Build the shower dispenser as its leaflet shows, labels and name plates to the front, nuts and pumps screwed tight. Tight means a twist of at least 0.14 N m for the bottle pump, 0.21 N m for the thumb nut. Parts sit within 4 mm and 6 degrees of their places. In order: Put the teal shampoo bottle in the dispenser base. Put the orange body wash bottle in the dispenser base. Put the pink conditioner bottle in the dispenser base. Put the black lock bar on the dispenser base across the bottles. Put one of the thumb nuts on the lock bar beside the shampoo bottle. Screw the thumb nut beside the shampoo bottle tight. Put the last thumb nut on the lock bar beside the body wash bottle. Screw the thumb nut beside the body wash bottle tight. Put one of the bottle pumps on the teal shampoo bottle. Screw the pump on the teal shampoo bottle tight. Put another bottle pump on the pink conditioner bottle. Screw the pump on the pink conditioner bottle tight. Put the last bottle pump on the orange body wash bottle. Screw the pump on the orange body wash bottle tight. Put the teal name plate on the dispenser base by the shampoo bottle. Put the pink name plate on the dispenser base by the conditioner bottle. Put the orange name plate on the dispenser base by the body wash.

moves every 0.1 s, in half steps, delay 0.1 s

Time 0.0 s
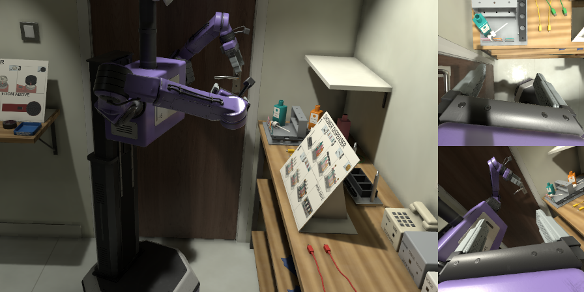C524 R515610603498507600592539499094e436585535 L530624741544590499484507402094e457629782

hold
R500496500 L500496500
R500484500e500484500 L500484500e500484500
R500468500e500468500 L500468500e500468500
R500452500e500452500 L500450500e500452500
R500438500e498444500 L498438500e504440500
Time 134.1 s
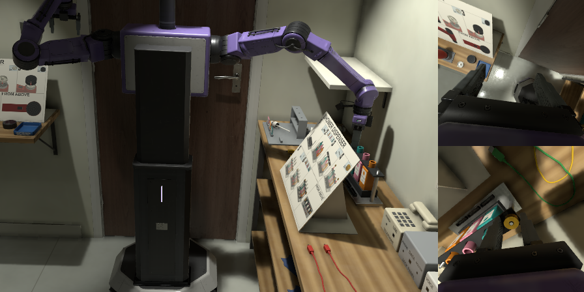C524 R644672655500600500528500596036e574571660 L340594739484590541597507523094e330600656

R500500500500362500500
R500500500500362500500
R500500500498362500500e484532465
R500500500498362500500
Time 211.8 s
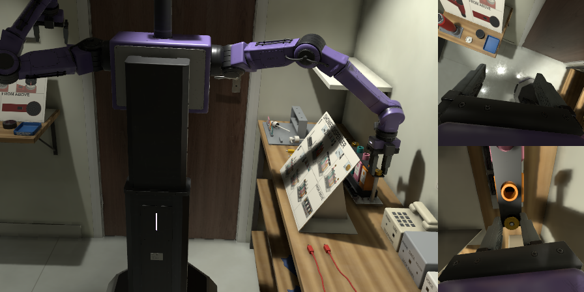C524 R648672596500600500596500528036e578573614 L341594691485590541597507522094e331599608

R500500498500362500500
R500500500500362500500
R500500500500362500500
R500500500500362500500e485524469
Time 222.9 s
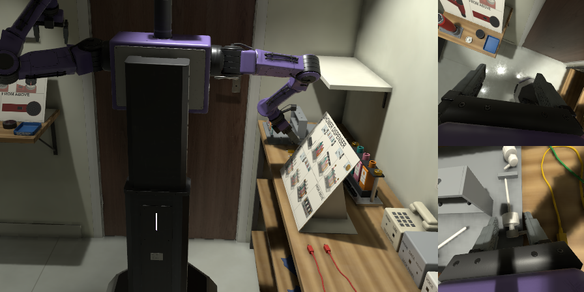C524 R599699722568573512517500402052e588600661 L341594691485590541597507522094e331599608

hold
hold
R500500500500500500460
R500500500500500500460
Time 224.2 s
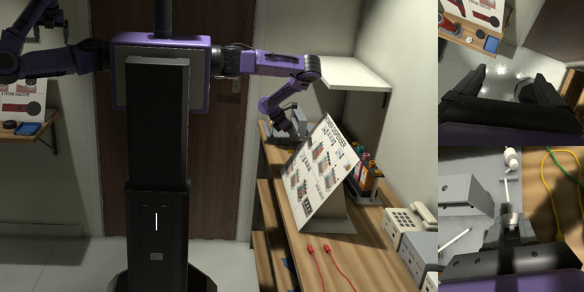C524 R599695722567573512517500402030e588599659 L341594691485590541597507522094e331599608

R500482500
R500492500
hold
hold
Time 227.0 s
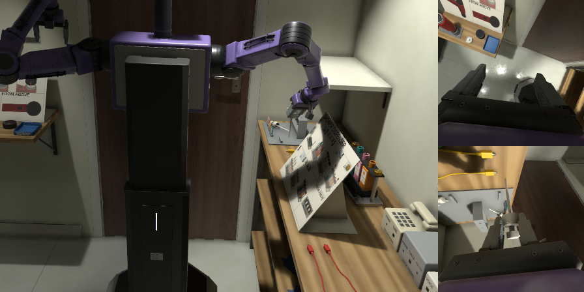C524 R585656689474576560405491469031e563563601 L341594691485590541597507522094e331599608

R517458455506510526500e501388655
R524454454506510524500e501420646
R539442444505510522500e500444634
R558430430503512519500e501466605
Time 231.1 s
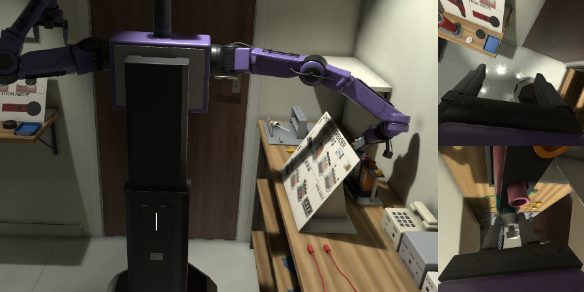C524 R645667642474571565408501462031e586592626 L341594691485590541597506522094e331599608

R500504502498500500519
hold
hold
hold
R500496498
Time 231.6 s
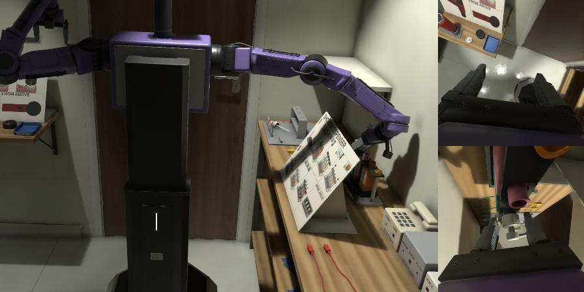C524 R645668642474572565408501462050e586592627 L341594691485590541597507522094e331599608

R502488490
R507476481
R511458474497500497500
R512446468494500492505
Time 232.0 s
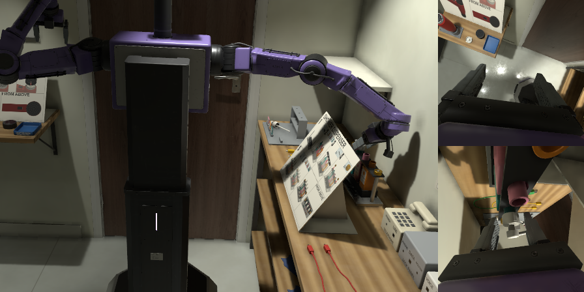C524 R645667641474572565408501462050e586591626 L341594691485590541597507522094e331599608

R506448477485496484500
R498458491478490480500
R492470506472478479500
R490480514466466479505
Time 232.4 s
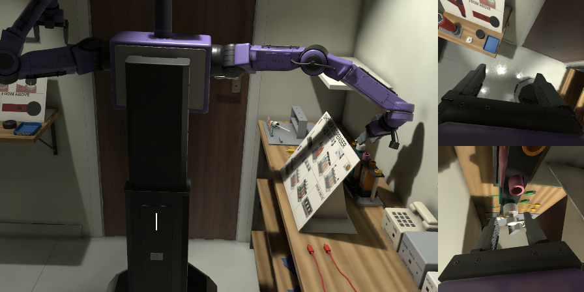C524 R647659637478578559408505460050e586581627 L341593691485590541597507522094e331599608

R494486515464458479500
R497490514464454479500
R500492510465452475500
R499492506465448473500
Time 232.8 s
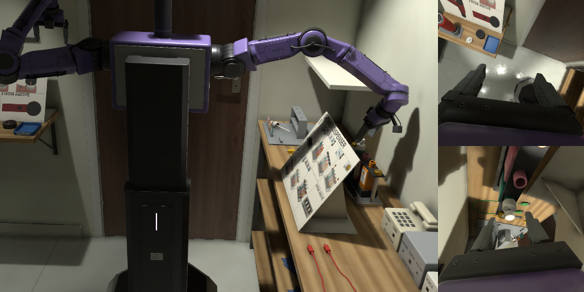C524 R646656639479590538419506441055e584569635 L341594691485590541597507522094e331599608

R499494504468442470503
R499494506472436471500
R498500508474432471494
R498504508478434474500
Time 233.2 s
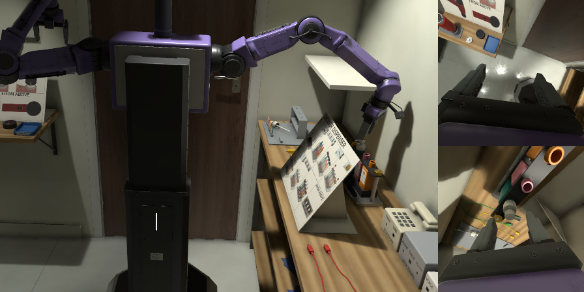C524 R645655640486598515443504418058e581559642 L341594691485590541597507522094e331599608

R498510508481440477500
R499514506488450481500
R499512504493464486500
R500508502498480493500
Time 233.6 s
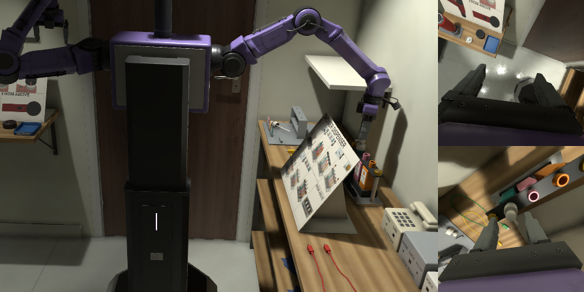C524 R645656641497600501475500403052e578554645 L341594691485590541597507522094e331599608

hold
hold
hold
hold
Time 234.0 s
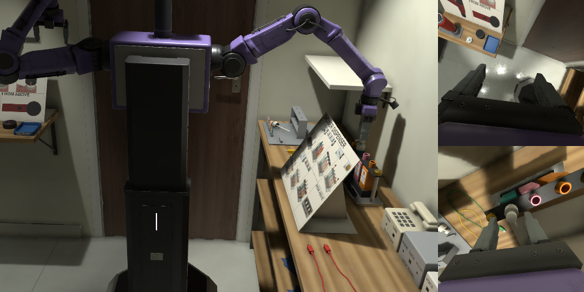C524 R645658642500600500484500401052e577553645 L341594691485590541597507522094e331599608

R499516498500496500500e503508486
R499532496500492500500e510518478
R500546498e514526479
R502546499e515528481
R502540500500498500500e512524484
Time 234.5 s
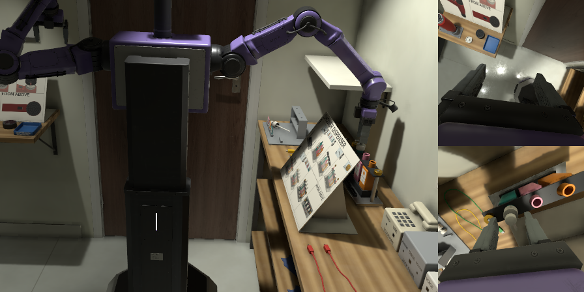C524 R645661641500600500486500401052e579555642 L341594691485590541597507522094e331599608

R500530500e508518485
R498522500
R498518500
hold
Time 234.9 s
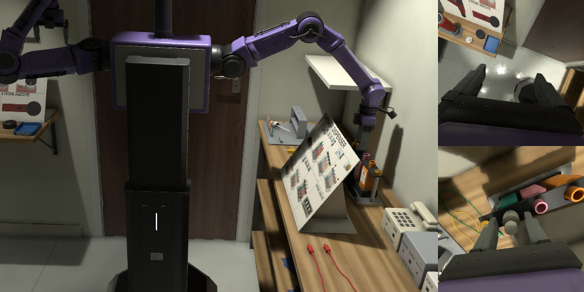C524 R645667641499600500487500401052e580559640 L341594691485590541597507522094e331599608

R500506500500500500460
R500502500500500500460
R500500500500500500460
R500500500500500500490
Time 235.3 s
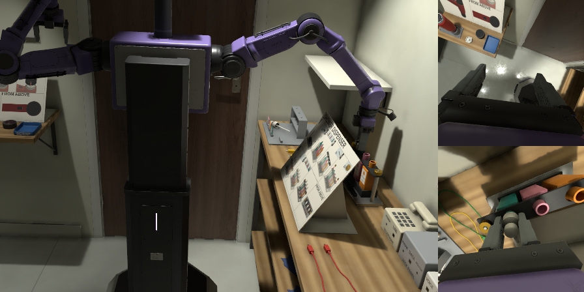C524 R645669641500600500487500401031e581560640 L341594691485590541597507522094e331599608

R500500500500506500490
R500502500500544498490
R500502500500586498500
R500504500500618500500e503500538
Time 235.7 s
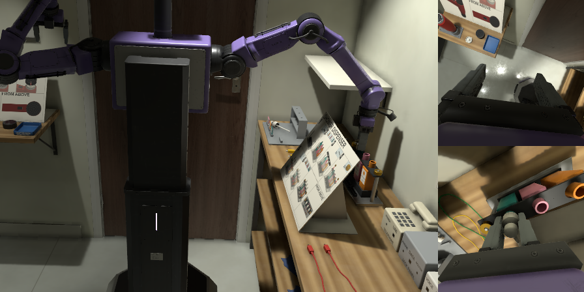C524 R645669641500600500475500403031e581560640 L341594691485590541597507522094e331599608

R500504500498632500500
R500504500498636500500
R500504500498638500500e502504544
R500504498498638500500
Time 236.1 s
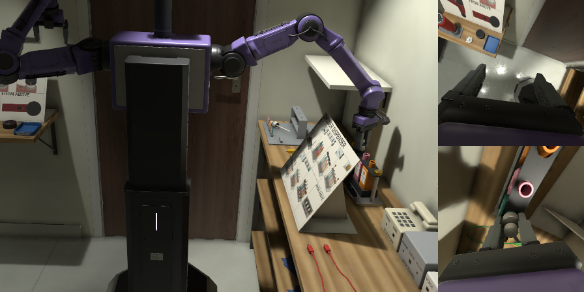C524 R645669641500600500417500445031e581559646 L341594691485590541597507522094e331599608

R500504498498638500500
R500504498498638500500e503508540
R500504498500640500500
R500504498500640500500e501510539
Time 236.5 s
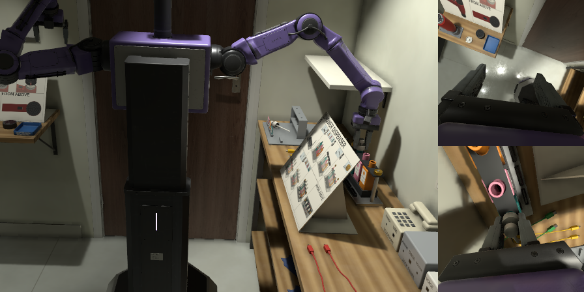C524 R645669641500600500402500520031e581560652 L341594691485590541597507522094e331599608

R500504498498638500500
R500504498498638500500
R499504498498638500500e500512535
R499504498498640500500
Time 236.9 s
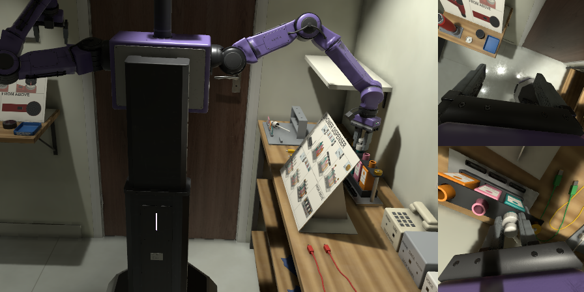C524 R645669641500600500445500583031e582562658 L341594691485590541597507522094e331599608

R499504498498638500500
R499504498498638501500e501516531
R499504498498638501500
R499504498498638501500
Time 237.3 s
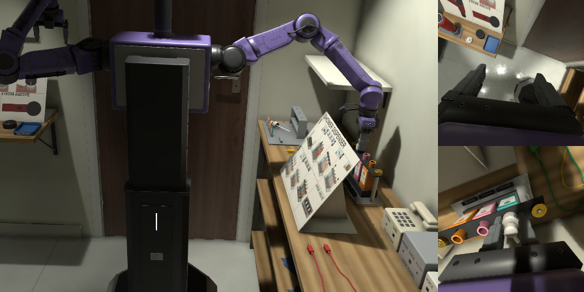C524 R645669641501600501520499598031e581563662 L341594691485590541597507522094e331599608

R499504498498638501500e500516527
R499504498498638501500
R497504497498638501500e500518527
R497504497498638501500
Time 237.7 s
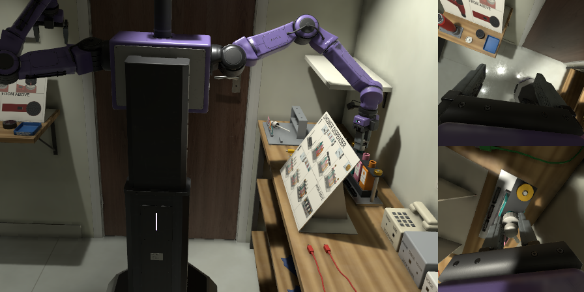C524 R645669641501600500583499555031e581565666 L341594691485590541597507522094e331599608

R497504497498640501500e499516522
R498504500500640502500
R498504500500638502500e500516518
R498504500500638502500
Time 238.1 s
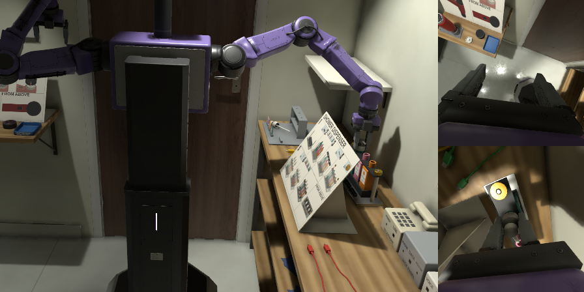C524 R645669641501600500599499489031e581567670 L341594691485590541597507522094e331599608

R498504500500638500500e500514516
R498504500500640500500
R498502500500632500500e499512514
R500502500500596500500
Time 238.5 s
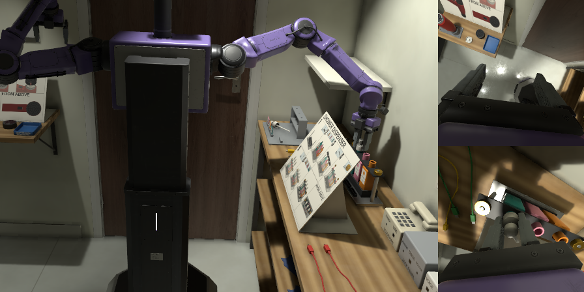C524 R645669641500600500555499416031e581569672 L341594691485590541597507522094e331599608

hold
R500502500
hold
hold
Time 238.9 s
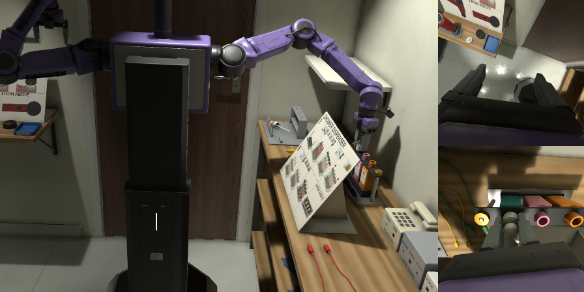C524 R645669641500600500526500403031e581570673 L341594691485590541597507522094e331599608

hold
R500502500500500500514
R500502500500500500510
hold
hold
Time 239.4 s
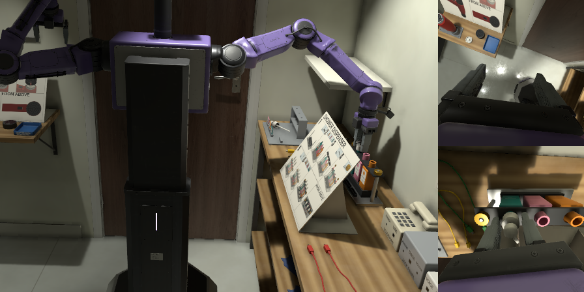C524 R645670641500600500525500403041e581571673 L341594691485590541597507522094e331599608

R498492500500492500523
R498480500500478500500
R500476500500450500500
R500482500500414502500e497488497
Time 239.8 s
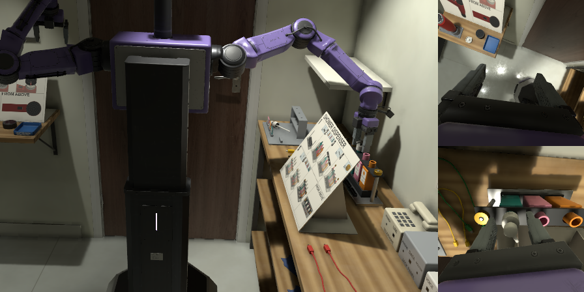C524 R645669641500600500529500404064e581570673 L341594691485590541597507522094e331599608

R500492500500384502500e499490494
R500498500500368502500e500492492
R500500500500362500500
R500500500502360500500e502490484
